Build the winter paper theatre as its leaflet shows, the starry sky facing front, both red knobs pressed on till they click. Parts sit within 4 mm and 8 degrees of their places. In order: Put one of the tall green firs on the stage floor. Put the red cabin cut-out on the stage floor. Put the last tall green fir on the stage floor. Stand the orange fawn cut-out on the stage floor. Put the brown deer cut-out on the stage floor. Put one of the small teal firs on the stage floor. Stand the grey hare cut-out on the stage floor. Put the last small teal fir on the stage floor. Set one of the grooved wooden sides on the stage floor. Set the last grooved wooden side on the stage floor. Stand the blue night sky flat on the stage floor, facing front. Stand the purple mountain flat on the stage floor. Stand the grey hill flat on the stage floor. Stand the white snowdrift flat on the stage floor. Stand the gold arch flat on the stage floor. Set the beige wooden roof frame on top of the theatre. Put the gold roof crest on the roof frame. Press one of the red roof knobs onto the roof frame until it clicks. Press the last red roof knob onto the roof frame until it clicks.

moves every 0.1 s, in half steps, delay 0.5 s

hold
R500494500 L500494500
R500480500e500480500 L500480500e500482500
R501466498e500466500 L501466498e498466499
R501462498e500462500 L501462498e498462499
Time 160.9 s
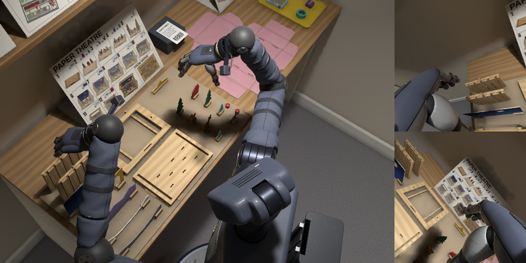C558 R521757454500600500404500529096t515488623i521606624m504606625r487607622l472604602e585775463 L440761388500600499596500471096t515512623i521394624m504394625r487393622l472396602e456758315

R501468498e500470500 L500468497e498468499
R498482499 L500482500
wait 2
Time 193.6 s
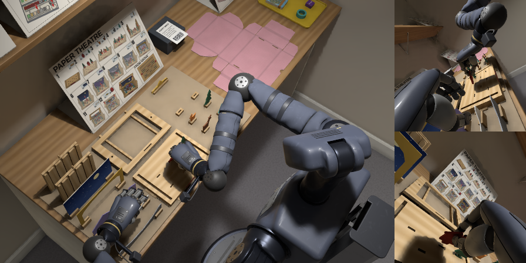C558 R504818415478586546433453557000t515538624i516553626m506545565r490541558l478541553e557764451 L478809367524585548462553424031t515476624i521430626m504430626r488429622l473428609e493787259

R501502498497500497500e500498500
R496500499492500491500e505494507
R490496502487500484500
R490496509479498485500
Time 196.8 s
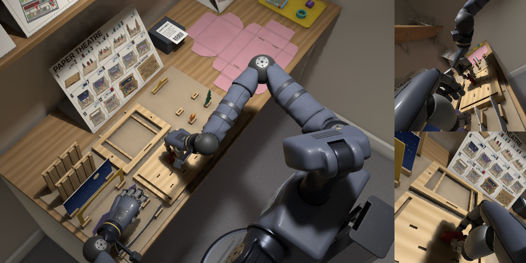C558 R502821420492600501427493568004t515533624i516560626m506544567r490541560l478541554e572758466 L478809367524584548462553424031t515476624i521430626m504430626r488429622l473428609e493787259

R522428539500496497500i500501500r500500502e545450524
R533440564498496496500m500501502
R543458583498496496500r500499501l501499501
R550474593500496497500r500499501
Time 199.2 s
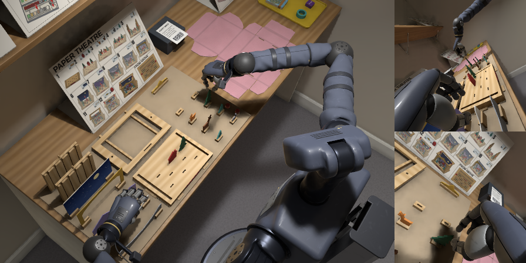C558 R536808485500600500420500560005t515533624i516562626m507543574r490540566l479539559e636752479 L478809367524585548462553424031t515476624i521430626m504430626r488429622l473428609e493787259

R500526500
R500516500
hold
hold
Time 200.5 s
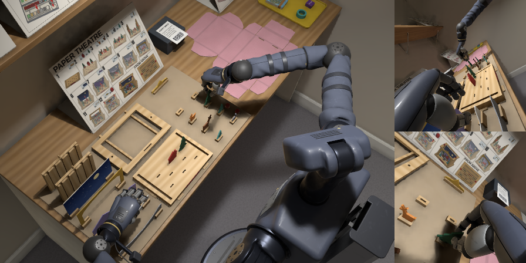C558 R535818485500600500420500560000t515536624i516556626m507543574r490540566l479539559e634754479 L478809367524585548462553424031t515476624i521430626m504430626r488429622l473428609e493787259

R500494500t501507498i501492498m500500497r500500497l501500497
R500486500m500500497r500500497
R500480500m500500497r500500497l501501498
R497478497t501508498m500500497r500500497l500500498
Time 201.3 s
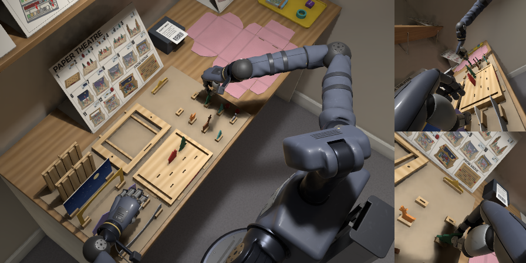C558 R535816485500600500420500560000t515537624i516552626m507543570r490540562l479539556e635754479 L478809367524585548462553424031t515476624i521430626m504430626r488429622l473428609e493787259

R440470419513504506500m500501499r499501499l500501499e417480503
R442482413514504509500e412488500
R446490408512502507500e404494493
R449496405512502507500e395496485
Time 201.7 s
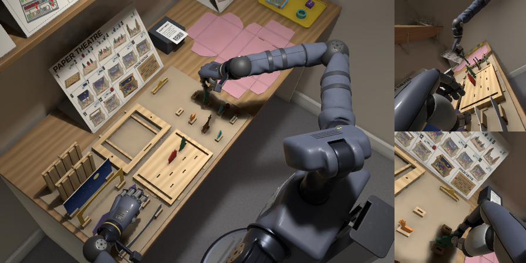C558 R530807483497600504420495560000t515538624i516552626m507543566r491541559l479540553e632752480 L478809367524585548462553424031t515476624i521430626m504430626r488429622l473428609e493787259

R450500404513504506500e389498478
R453502403513504506500e386500468
R454506402512502507500e388506459
R456508403512502507500e389504446
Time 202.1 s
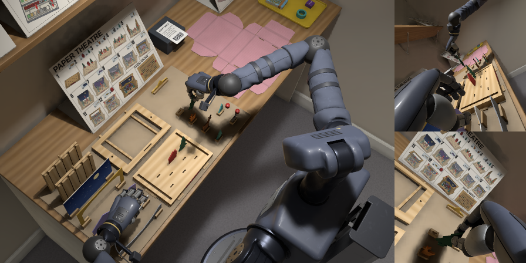C558 R517801465492599515422485561000t515538624i516552626m507544565r490542558l479541552e615748480 L478809367524585548462553424031t515476624i521430626m504430626r488429622l473428609e493787259

R458510403512502507500
R460512401512504507500
R464514400512504507500
R468518398513502506500e408516410
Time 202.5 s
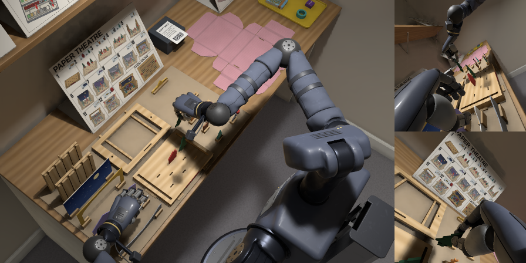C558 R506801444487596524425475561000t515538624i516552626m507544565r490542558l478541552e591748475 L478809367524585548462553424031t515476624i521430626m504430626r488429622l473428609e493787259

R472520399513502506500e417522405
R480524402512502507500e435552409
R493534424511502506500e456562427
R506536453509502505500e471526444
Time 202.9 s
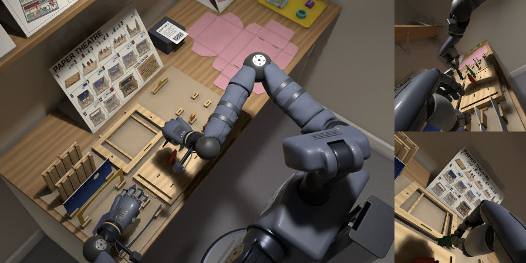C558 R497804422483593533428465560000t515538624i516552626m507544565r490542558l478541552e567750462 L478809367524585548462553424031t515476624i521430626m504430626r488429622l473428609e493787259

R508522478e485496472
hold
R502502501
hold
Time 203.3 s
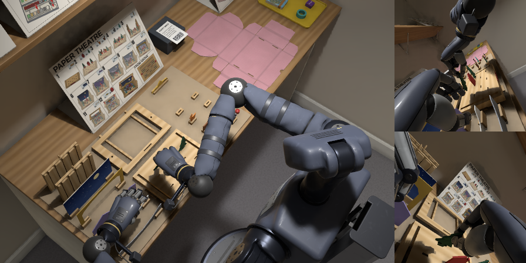C558 R492808401479588542431456558000t515538624i516552626m507544565r490542558l478541552e549758441 L478810367524584548462554424031t515476624i521430626m504430626r488429622l473428609e493787259

hold
hold
R505504497501500506500e497490495
R508508496501502511500e493482489
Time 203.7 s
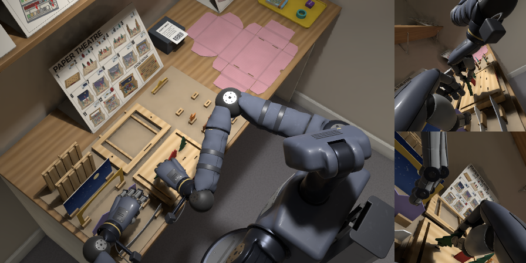C558 R493812397478586545432453557000t515538624i516552626m507544565r490542558l478541552e545761434 L478809367524584548462553424031t515476624i521430626m504430626r488429622l473428609e493787259

R508506496501502508500e493486486
R507504495e497492495
R505502497498500499500
R503502497497500495500
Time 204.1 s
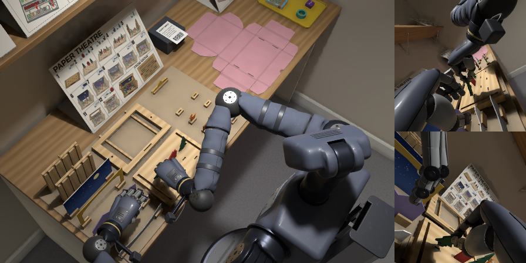C558 R493813397477586545433453557000t515538624i516552626m507544565r490542558l478541552e546761434 L478809367524584548462553424031t515476624i521430626m504430626r488429622l473428609e493787259

R494500501493500489500e507514514
R486496504487500484500e512518523
R486496514479498485500e519504537
R491496521472496490500e527492551
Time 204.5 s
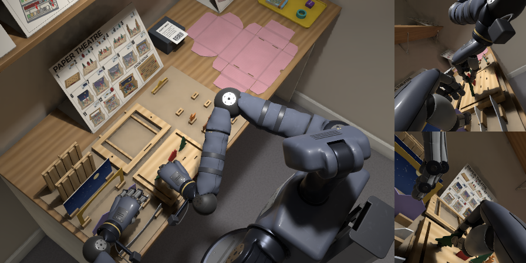C558 R494814396474585546435449557000t515538624i516552626m507544565r490542558l478541552e544758432 L478809367524584548462553424031t515476624i521430626m504430626r488429622l473428609e493787259

R496494523473494495500
R499496523476496498500
R501500521477498499500
R500500518482498500500
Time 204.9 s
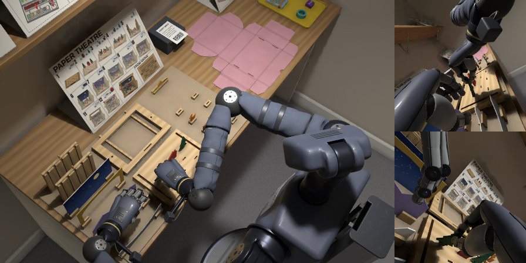C558 R493814396482590539431460561000t515538624i516552626m507544565r490542558l478541552e546760434 L478809367524584548462554424031t515476624i521430626m504430626r488429622l473428609e493787259

R501500511490498499500
R502500504496498499500
hold
hold
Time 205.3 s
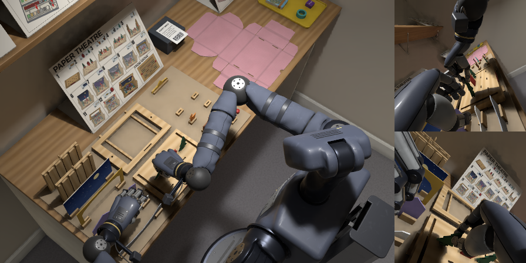C558 R492813400484597520428475565000t515538624i516552626m507544565r490542558l478541552e552760445 L478809367524584548462554424031t515476624i521430626m504430626r488429622l473428609e493787259

R497502503497500497500
R494504508491500495500
R494506511489500494500
R494508511489500494500
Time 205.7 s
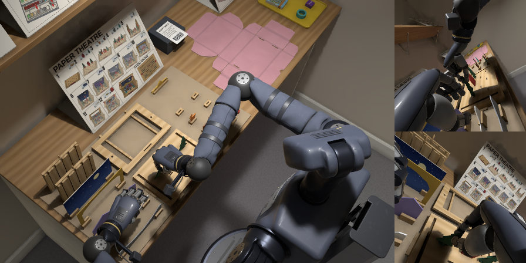C558 R492813402484598512427480565000t515538624i516552626m507544565r490542558l478541552e556761450 L478809367524584548462553424031t515476624i521430626m504430626r488429622l473428609e493787259

R494506511489500494500
R495504509491500495500t502506498i501495498
R496502505494500498500t500502499i500498499
Rt500499500i500501500
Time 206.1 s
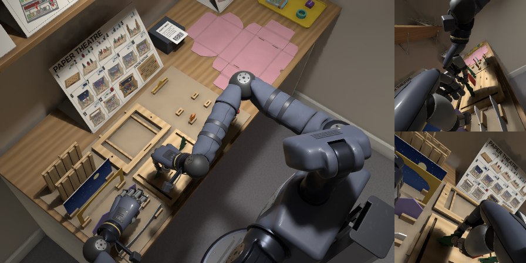C558 R491814403487599508427485566000t515538624i516552626m507544565r490542558l478541552e557761451 L478809367524584548462554424031t515476624i521430626m504430626r488429622l473428609e493787259

Rt500498500i500502500
Rt500497500i500503500
Rt500496500i499504500
Rt500495500i499507500m500499503r500500502l500498502
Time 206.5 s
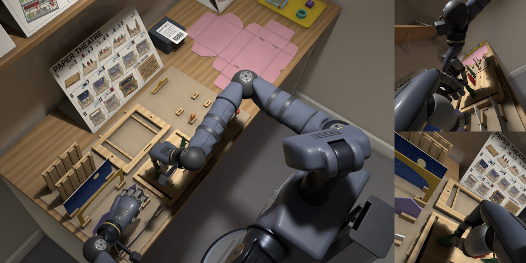C558 R490815404491600501426493567000t515538624i516553626m507544565r490542558l478541552e559762453 L478809367524584548462553424031t515476624i521430626m504430626r488429622l473428609e493787259

Rt500499500i499505500m500498504l500499504
Rm500497505r500499506
Rm500499504l500500503
R500496500r500499505
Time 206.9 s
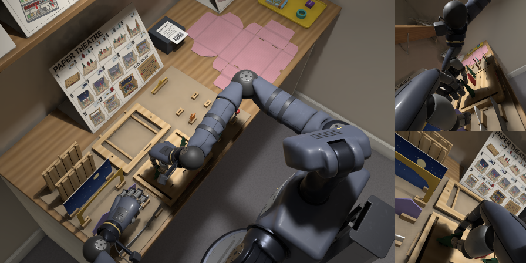C558 R490815404491600501426493567000t515535624i516555626m507544565r490542558l478541552e559763454 L478809367524584548462553424031t515476624i521430626m504430626r488429622l473428609e493787259

R503480500m500500502r500500502l500500502
R506464502m500501502r500500502
R516458524501498498500r500500501l501500501e517470520
R526460550t500499500i500501500e539466540
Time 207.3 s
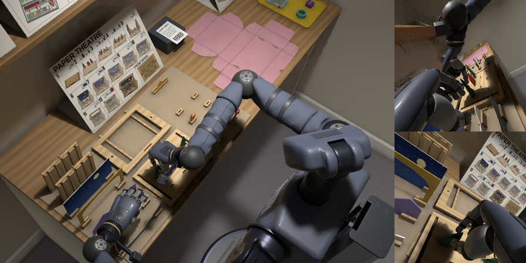C558 R490815404491600501426493567003t515533624i515560626m507542570r490541562l478540556e559763454 L478809367524584548462553424031t515476624i521430626m504430626r488429622l473428609e493787259

R537468575502496501500m499501501l501499501
R546480588
R548486595503496500500
R548494595m500500501e595492555
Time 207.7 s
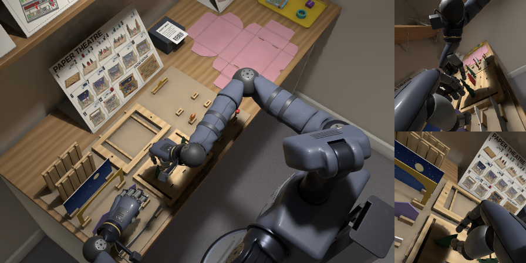C558 R491810405491600501426493567004t515533624i515561626m507542573r490540566l478540558e559761454 L478809367524584548462554424031t515476624i521430626m504430626r488429622l473428609e493787259

R547498594503496500500e598494548
R548504592e600498539
R548512592500496500500e601504532
R545518592500496500500e600508524
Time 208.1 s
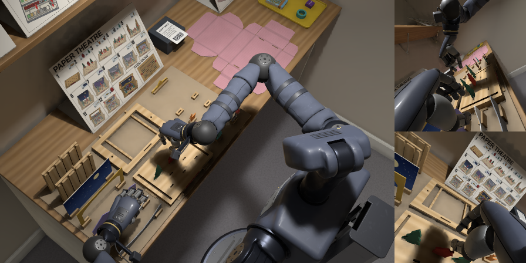C558 R499804422491600502424492565005t515532624i515562626m506543574r490540566l479539559e572756466 L478809367524584548462554424031t515476624i521430626m504430626r488429622l473428609e493787259

R545530590503496500500e594514516
R543544580e583516509
R529556558503498500500
R517560535
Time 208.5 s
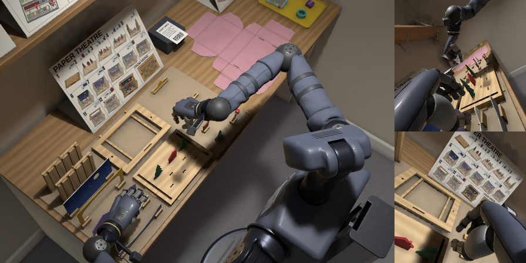C558 R510804443491600503422491563005t515532624i515562626m506543574r490540566l479539559e594755477 L478809367524584548463554424031t515476624i521430626m504430626r488429622l473428609e493787259

R507538516500498500500
R502512504
hold
hold
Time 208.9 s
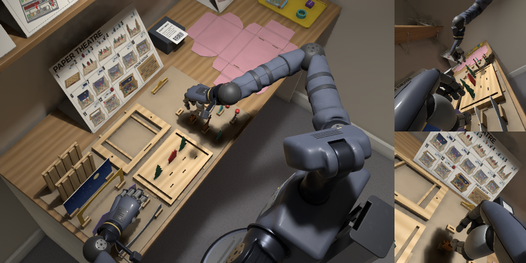C558 R519812462491599504421490560005t515532624i515562626m506543574r490540566l479539559e614757481 L478809367524584548462554424031t515476624i521430626m504430626r488429622l473428609e493787259

hold
hold
R500512500
R500524500
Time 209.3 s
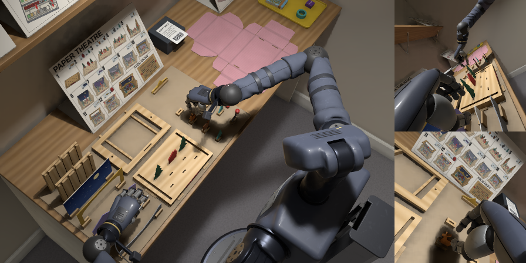C558 R521819465491599505420490559005t515532624i515562626m506543574r490540566l479539559e619761481 L478809367524585548462553424031t515476624i521430626m504430626r488429622l473428609e493787259

R500528500
R502528501
R502530501502500501500
R500528500
R501516498
